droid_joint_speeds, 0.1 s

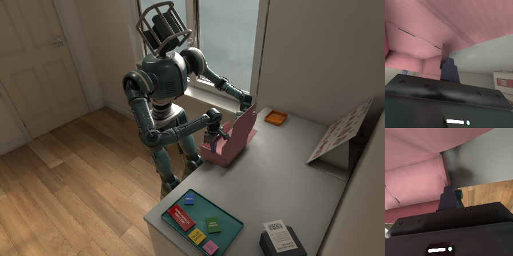R joints 62 28 -69 101 66 -101 63, 440 -99 93, 1 -1 -100, 4 -100 1, 0. L joints 13 45 -24 108 69 -56 148, 472 182 52, 42 -60 -68, 82 57 1, 0. Torso joints 454. Base. Camera 989 -871 920, -54 61 -59, 77 64 -4

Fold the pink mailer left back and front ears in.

[0.00, 0.00, 0.00, 0.00, 0.00, 0.00, 0.00, 1.00, 0.01, -0.22, -0.15, 0.16, -0.32, 0.02, 0.23, 1.00, 0.000, 0.000, 0.000, 0.00]
